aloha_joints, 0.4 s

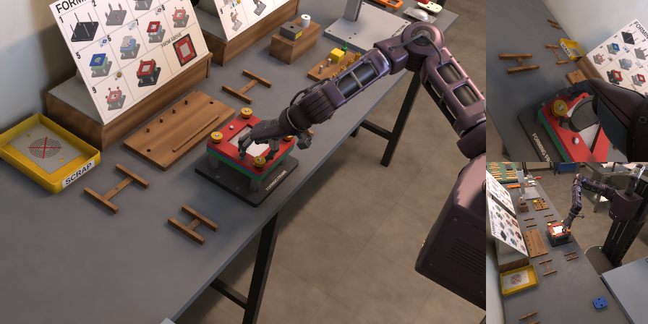R joints 112 31 -122 107 64 -46 70, 538 -42 110, 1 0 -100, 93 36 1, 42, tips 10 26 104, 22 81 105, 6 80 105, -9 35 47, -18 35 43. Torso joints 568. Base. Camera 82 892 1080, 34 -64 -69, -82 -56 11
[1.953, 0.541, -2.127, 1.869, 1.126, -0.794, 1.215, 0.52, 0.010, 0.026, 0.104, 0.022, 0.081, 0.105, 0.006, 0.080, 0.105, -0.009, 0.035, 0.047, -0.018, 0.035, 0.043, 0.568, 0.000, 0.000, 0.000]

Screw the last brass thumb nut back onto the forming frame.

[1.954, 0.536, -2.118, 1.902, 1.107, -0.816, 1.253, 0.55, 0.012, 0.023, 0.104, 0.022, 0.081, 0.105, 0.006, 0.080, 0.105, -0.009, 0.035, 0.047, -0.018, 0.035, 0.042, 0.568, 0.000, 0.000, 0.000]
